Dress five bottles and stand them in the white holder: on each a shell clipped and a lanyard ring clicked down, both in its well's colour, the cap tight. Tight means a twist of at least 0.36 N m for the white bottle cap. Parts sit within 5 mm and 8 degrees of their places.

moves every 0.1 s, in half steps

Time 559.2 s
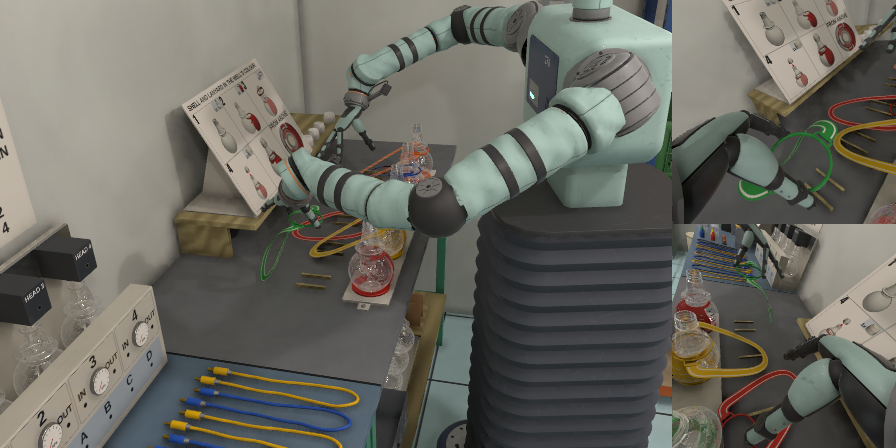C528 R510655627526593473416508446081t513489603i518588605m504632582e583591675 L480657548531589534580495440081t510499606i523421607m504371585e537612467

R520552505496466500500
R520552505496466500500
R520552505496464500500
R518550505496468502500
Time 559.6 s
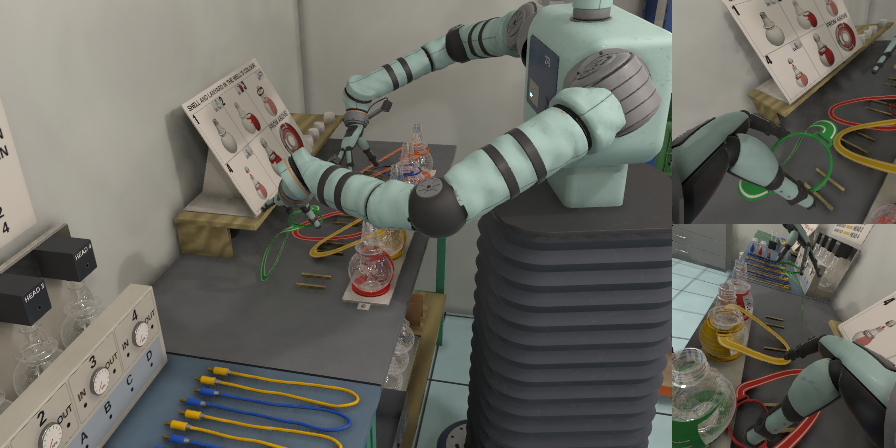C528 R514666628533591477432506427081t513489603i518588605m504632582e580602671 L480656548531589534580495440081t510499606i523421607m504371585e537612467

R512548503498480502500
R508546501
R506544498502498500500
R504544498
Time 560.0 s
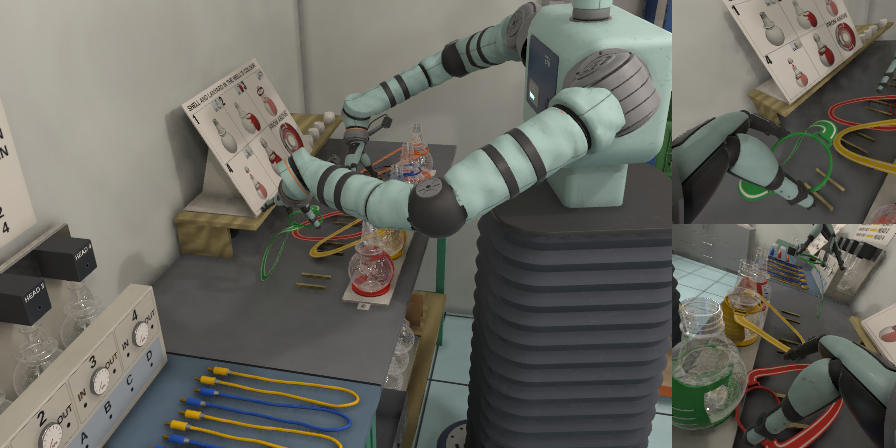C528 R516679629535591479442504419081t513489603i518588605m504632582e578610668 L480656548531589534580495440081t510499606i523421607m504371585e537612467

R502542498
R500538498
R500522498
R502506498
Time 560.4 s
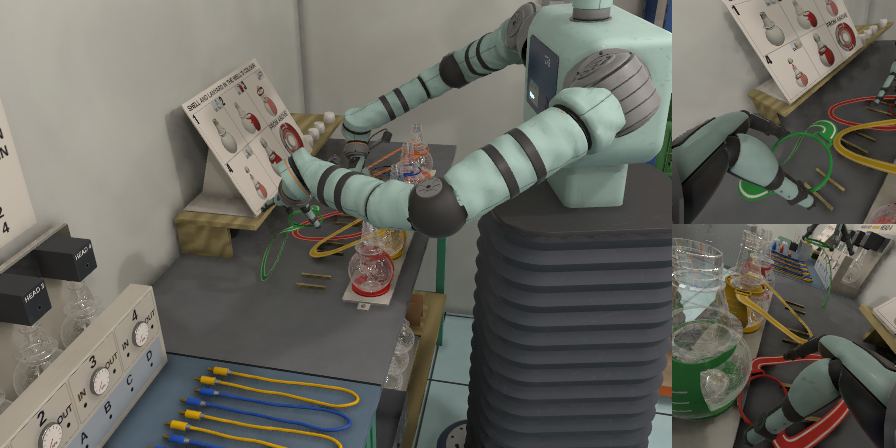C528 R516687629535591479442504419081t513489603i518588605m504632582e577615664 L480657548531589534580495440081t510499606i523421607m504371585e537612467

hold
hold
hold
hold
R502512498
